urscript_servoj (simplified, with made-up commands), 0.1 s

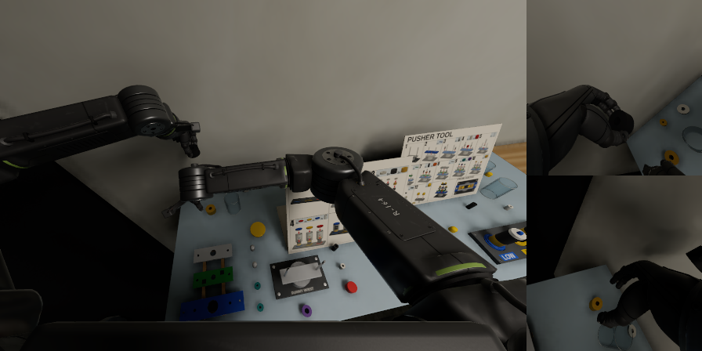R joints 77 -6 -95 90 44 -69 66, 425 216 171, -1 -1 -100, 78 62 -1, 51, tips 12 7 104, 20 71 105, 5 71 105, -9 33 56, -18 33 50. L joints 98 58 -94 118 61 -76 70, 528 217 300, 0 -1 -100, -99 -11 0, 31, tips 13 -16 104, 20 -60 105, 5 -59 105, -9 -35 47, -18 -35 43. Torso joints 836. Base. Head 0 50. Camera 131 3 651, 64 0 -77, 0 -100 0
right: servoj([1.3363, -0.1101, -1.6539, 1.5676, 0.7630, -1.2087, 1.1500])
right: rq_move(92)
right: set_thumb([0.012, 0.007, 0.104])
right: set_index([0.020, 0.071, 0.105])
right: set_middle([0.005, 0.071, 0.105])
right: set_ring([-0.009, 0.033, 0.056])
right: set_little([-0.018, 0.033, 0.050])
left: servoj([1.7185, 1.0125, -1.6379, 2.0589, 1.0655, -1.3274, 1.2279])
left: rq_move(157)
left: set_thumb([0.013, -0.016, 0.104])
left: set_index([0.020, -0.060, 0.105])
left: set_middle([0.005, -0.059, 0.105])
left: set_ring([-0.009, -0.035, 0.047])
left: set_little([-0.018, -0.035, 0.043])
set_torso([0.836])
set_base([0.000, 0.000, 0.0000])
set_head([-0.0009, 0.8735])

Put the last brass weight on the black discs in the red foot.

right: servoj([1.2651, -0.1456, -1.6555, 1.3592, 0.7182, -1.1172, 1.0859])
right: set_ring([-0.009, 0.034, 0.055])
left: servoj([1.8439, 1.0392, -1.7118, 2.0771, 1.1247, -1.3651, 1.2594])
left: rq_move(204)
left: set_thumb([0.014, -0.031, 0.102])
left: set_index([0.019, -0.052, 0.103])
left: set_middle([0.005, -0.053, 0.103])
left: set_ring([-0.008, -0.035, 0.047])
left: set_little([-0.018, -0.034, 0.044])
set_torso([0.837])
set_base([0.000, 0.000, 0.0001])
